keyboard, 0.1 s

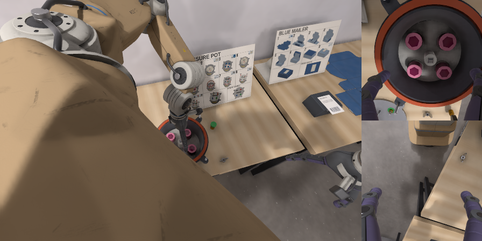R 368 459 75, 0 100 0, -57 0 82, 126, tips 0 -74 146, 0 74 147. L -8 593 291, 0 100 3, 31 3 -95, 126, tips 0 85 140, 0 -61 147. Base. Head 55 60. Camera 777, 0 87 50, 100 0 0

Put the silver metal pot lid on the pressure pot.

L> a7 r4 w5 q4 x18 thumb 0 -4 1 index 0 4 0
